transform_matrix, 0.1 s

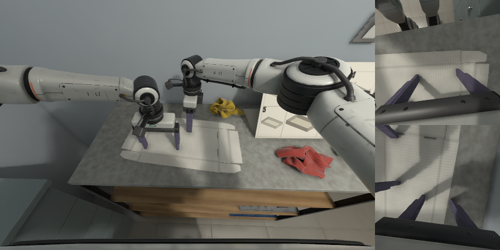R 558 -15 909, -4 1 -100, 99 -14 -4, 80. L 432 106 909, 0 0 -100, 4 100 0, 120. Base. Head 0 49. Camera 148 0 1357, 66 0 -75, 0 -100 0
right matrix: 0.138 0.990 -0.042 0.558 0.990 -0.138 0.007 -0.015 0.001 -0.042 -0.999 0.909; gripper: 0.080
left matrix: -0.999 0.042 0.003 0.432 0.042 0.999 0.000 0.106 -0.003 0.000 -1.000 0.909; gripper: 0.120
base: 0.000 0.000 0.000
head: 0.000 0.848

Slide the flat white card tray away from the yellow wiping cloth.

right matrix: 0.138 0.989 -0.046 0.552 0.990 -0.138 0.007 -0.014 0.001 -0.046 -0.999 0.908
left matrix: -0.999 0.041 0.002 0.432 0.041 0.999 0.000 0.106 -0.002 0.000 -1.000 0.906
head: 0.003 0.847
